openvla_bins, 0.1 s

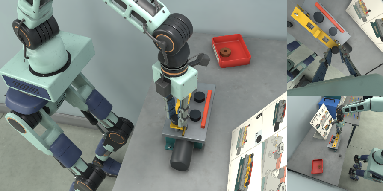R 90 55 918, 10 66 74, 68 50 -54, 28. Camera 862, -10 -66 -74

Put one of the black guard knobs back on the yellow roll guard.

127 128 128 131 155 159 1
